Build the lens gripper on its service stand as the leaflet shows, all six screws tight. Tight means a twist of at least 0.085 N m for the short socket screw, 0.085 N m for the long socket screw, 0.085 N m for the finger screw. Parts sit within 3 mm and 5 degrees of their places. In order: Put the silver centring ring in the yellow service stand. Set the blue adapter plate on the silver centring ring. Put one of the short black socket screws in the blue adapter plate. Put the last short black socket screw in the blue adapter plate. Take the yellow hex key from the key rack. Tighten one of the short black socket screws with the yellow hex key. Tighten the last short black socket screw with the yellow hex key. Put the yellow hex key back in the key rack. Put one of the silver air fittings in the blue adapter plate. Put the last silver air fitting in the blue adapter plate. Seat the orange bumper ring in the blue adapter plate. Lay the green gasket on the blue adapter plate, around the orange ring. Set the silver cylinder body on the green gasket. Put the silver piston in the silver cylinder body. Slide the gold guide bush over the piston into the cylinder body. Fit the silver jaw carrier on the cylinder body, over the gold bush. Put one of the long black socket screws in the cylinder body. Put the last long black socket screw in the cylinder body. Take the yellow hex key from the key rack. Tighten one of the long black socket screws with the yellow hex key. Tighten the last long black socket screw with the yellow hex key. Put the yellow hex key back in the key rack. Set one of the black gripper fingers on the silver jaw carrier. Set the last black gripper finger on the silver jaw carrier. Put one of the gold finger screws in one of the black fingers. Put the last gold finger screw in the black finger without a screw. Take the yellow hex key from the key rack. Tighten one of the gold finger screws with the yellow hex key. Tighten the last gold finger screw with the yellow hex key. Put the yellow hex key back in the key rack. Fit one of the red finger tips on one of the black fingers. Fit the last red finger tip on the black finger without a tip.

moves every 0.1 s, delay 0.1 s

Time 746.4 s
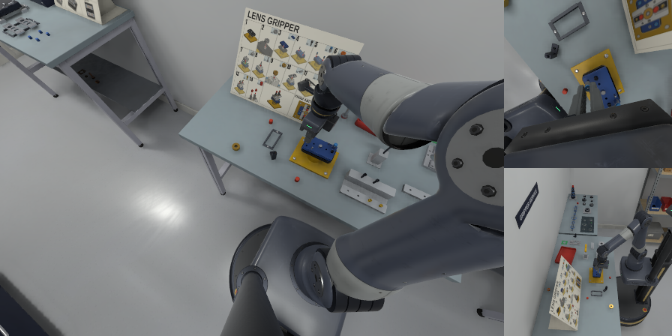C564 R550625339500600500565499576010e551525266 E530564

hold
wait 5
R501501499
R502503499
R502505499
R501505499
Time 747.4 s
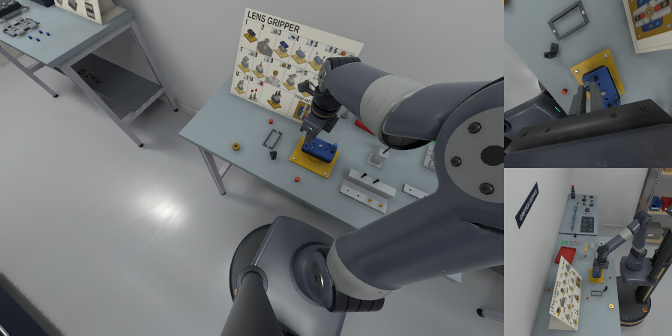C564 R550626339500600500565499576010e552525267 E530564

R501505499
R501505499
R501505499
R500504499
hold
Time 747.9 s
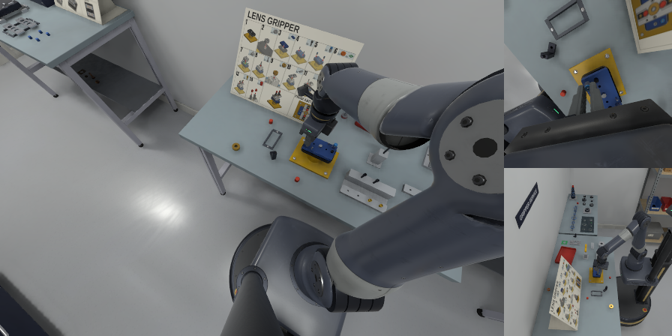C564 R550629339500600500565499576010e552525268 E530564

hold
R501503499
R501506499
R501509499
R501512499
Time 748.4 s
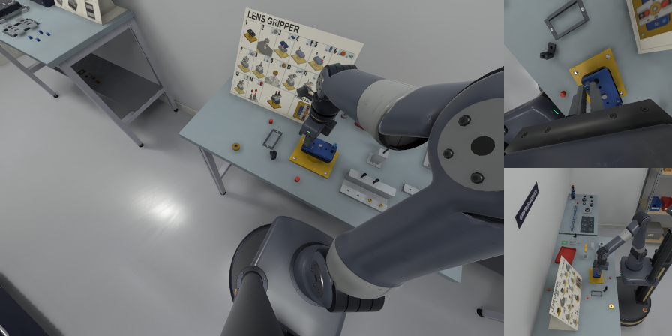C564 R550630339500600501565499576010e552525269 E530564

hold
hold
R501504499
R501499499
R501498499
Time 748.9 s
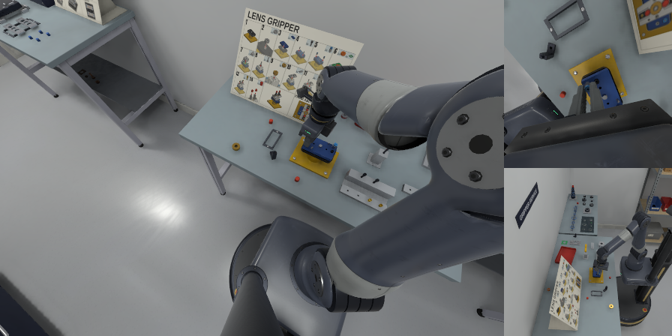C564 R550631339500600501565499576010e552525269 E530564

hold
hold
R501499499
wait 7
R501499499500500500518
hold
hold
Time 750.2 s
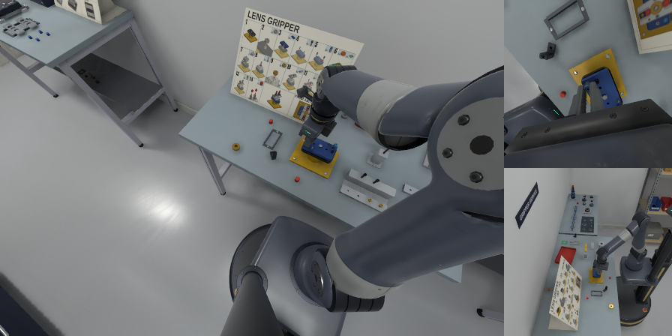C564 R550631339500600501565499576011e552525268 E530564

hold
R500498499
R500489499
R502480501500504501500
R506480505500519505500
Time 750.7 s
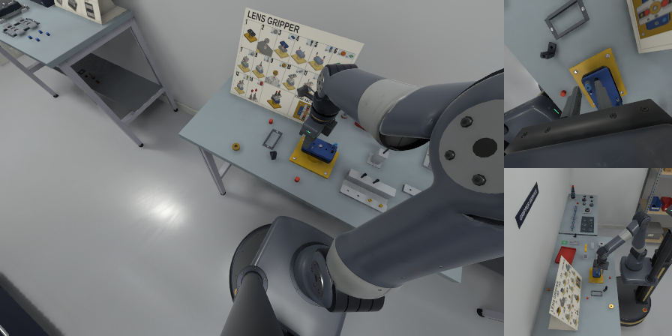C564 R550629338500600500565500576028e552525267 E530564

R510486509498534509500
R514492512496541510500
R516497514494542511500
R516500514492541511500
R516502514491540511500
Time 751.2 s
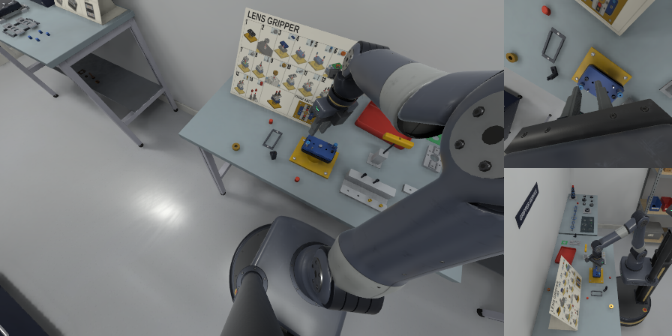C564 R556622344485599499595515527028e555526270 E530564

R515502514490539511500
R515502514489538512500
R515503514488536512500
R516503515487536512500
R516503515486535512500
